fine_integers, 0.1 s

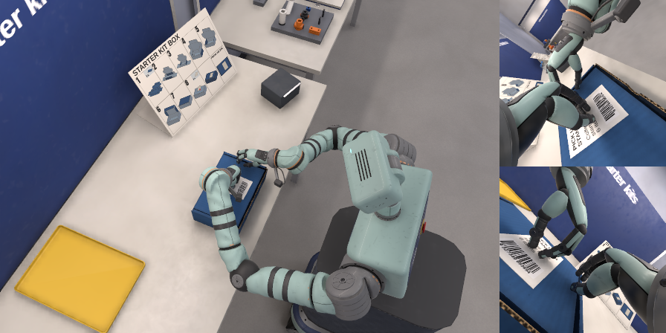R 561 -100 894, 53 4 -85, 84 6 53, 13, tips 13 27 105, 18 53 105, 3 53 105. L 556 -17 888, 1 -3 -100, -2 100 -3, 7, tips 15 -29 105, 17 -49 105, 4 -49 105. Base. Camera 234 584 2137, 21 -47 -86, -91 -41 0
56087,-9957,89371,18458,19730,5703,1283,1285,2742,10460,1773,5317,10541,311,5253,10549,55605,-1676,88846,-378,31353,-468,729,1481,-2933,10466,1743,-4932,10504,378,-4912,10469,0,0,0

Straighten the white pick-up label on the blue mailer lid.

56212,-9905,88955,18460,19744,5672,2444,1283,1551,10559,1776,5321,10540,312,5268,10556,54551,-1576,88284,-375,31419,-501,988,1811,-2684,10550,1741,-4939,10504,382,-4859,10483,-6,-9,1
